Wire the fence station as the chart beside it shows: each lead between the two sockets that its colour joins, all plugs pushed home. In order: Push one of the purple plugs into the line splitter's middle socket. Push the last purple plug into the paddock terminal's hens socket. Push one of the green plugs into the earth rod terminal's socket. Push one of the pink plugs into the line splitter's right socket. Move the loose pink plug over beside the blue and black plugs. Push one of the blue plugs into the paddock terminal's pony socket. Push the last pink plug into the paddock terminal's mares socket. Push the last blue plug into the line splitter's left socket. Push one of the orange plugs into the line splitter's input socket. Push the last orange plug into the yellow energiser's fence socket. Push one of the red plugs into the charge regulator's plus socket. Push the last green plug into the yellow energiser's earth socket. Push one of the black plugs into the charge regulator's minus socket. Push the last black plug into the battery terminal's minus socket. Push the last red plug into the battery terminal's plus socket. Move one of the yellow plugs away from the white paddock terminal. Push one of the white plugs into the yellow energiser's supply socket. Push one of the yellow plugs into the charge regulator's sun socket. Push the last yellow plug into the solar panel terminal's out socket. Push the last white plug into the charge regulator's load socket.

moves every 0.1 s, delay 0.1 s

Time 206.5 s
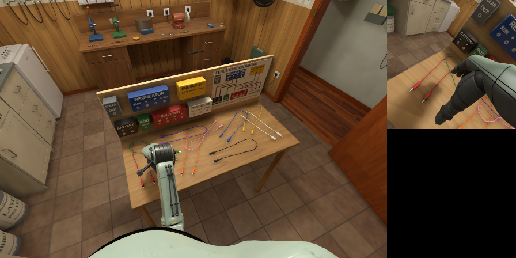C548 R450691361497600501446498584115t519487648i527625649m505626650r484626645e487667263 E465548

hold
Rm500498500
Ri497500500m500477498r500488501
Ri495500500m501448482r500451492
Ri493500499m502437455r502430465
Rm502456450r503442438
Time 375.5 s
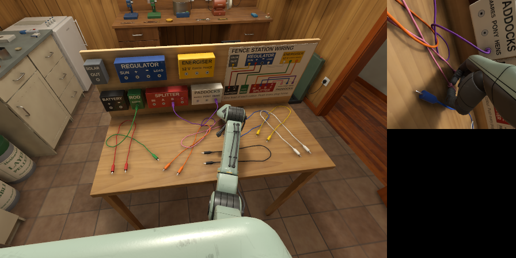C548 R551674414544587524458496591001t522541629i524570630m508552589r487548580e524646297 E583548

R501503498t501506497i501494497m500500496r500500496
R501499498r500500496
R501495499t501506498i501493498m500500496r500500497
R500491500t501505498i501495498m500500496r500500497
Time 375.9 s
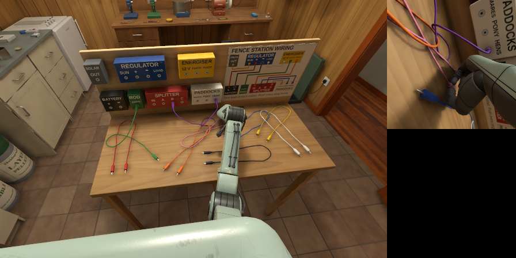C548 R551673413544587523458497591000t522542628i525569630m508552585r487549575e524646296 E583548

R500488500t500503499i500497499m500500496r500500497
R500489500t500502499i500498499m500500496r500501497
R500494500r500501497
R500498500m500501498r500501498
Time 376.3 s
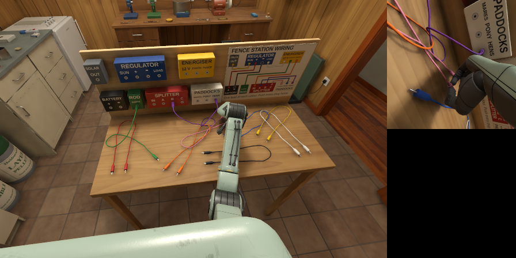C548 R551669413544587523458497591000t522542628i524569630m508553580r487549571e524645297 E583548

Rt501503499i501497499r500501499
hold
hold
R500498498
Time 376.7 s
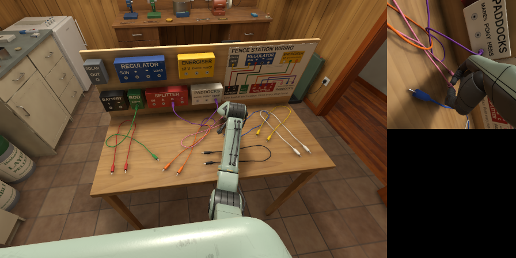C548 R551669413544587523458497591000t522542628i525569630m508553579r487550570e524645298 E583548

R500496496500499500500
R499492493500498500500
R498489490500497501500
R497485488501495501500
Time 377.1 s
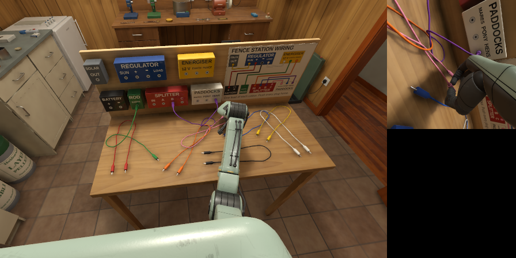C548 R551666411543587524456497590000t522542628i525569630m508554579r487550570e524646297 E583548

R496482485501494501500t500504499
R494480485501493501500t500505498i500496498m500500499r500501499
R491480486501492502500i500495498m500500498
R488482489501490503500t501506497i501494497r500501498
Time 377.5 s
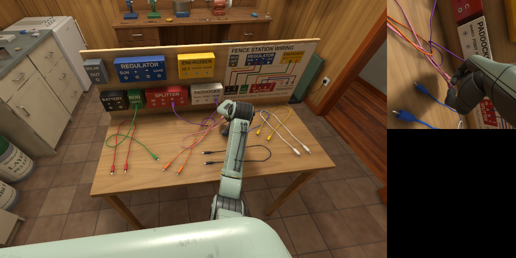C548 R548658405539587531447494585000t522542629i524569631m508554578r487551569e525648294 E583548

R485484492501489503500t501507497i501493497
R483486496501488503500i501493496
R481487498502488503500m500501499
R479489499502488503500
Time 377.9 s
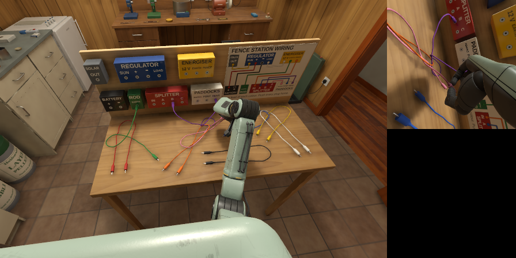C548 R541651403530587539434490574000t522542629i524569631m508554577r487552568e526648294 E583548

R478491500502488504500
R478492500502488504500
R478493500502488504500
R478493501502488504500
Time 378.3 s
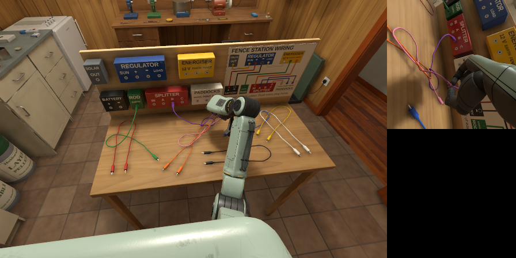C548 R530648403518587546422484560000t522542629i524569631m508554576r487552568e527647295 E583548

R478494502502488504500
R477495502502488504500
R477496501502488504500
R477497502502488504500
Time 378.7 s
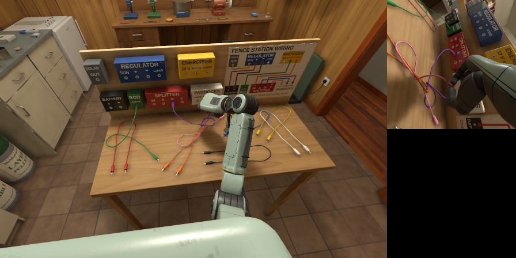C548 R520645405504586551413478545000t522542629i524569631m508554576r487552568e526646297 E583548

R477497503502488504500
R477498503501488504500
R477500504501488504500
R478502505501488504500
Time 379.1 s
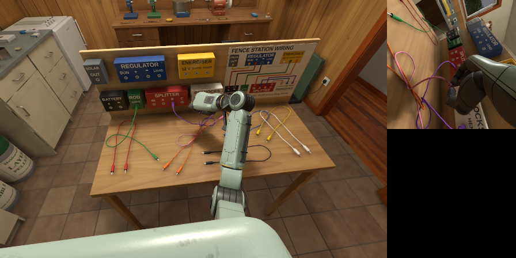C548 R509644407490584553408472527000t522542629i524569631m508554576r487552568e526643300 E583548

R479502505500488504500
R478503506500488504500
R478504507501488504500
R479505507501488504500
